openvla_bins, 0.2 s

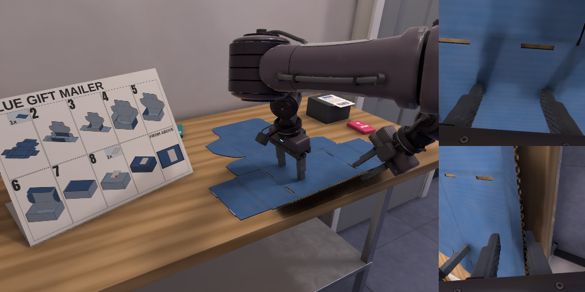R 367 61 868, -47 53 71, 41 84 -36, 28. L 198 63 929, 18 82 54, -50 -40 77, 69. Base. Camera 498, 1 -89 -46

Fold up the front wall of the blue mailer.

129 130 126 128 130 128 22 128 128 128 128 128 128 161 128 128 128
